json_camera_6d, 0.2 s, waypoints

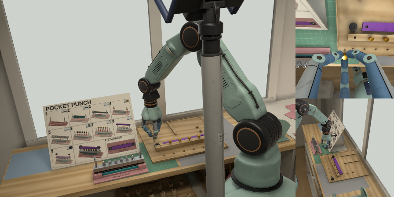R 27 167 1343, 8 92 39, 97 3 -26, 9, tips 0 -13 146, 11 6 146, -11 6 146. Base. Camera 787, -7 -92 -38
{"arm": {"position": [0.027, 0.167, 1.343], "rotation": [0.249, -0.396, 0.884, 0.965, 0.026, -0.261], "gripper": 0.009, "thumb": [0.000, -0.013, 0.146], "index": [0.011, 0.006, 0.146], "middle": [-0.011, 0.006, 0.146]}, "base": [0.000, 0.000, 0.000]}

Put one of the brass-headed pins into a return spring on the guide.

{"arm": {"position": [-0.010, 0.162, 1.301], "rotation": [0.262, -0.394, 0.881, 0.962, 0.029, -0.272], "gripper": 0.000, "thumb": [0.000, -0.008, 0.144], "index": [0.004, 0.002, 0.142], "middle": [-0.004, 0.002, 0.142]}, "base": [0.000, 0.000, 0.000]}
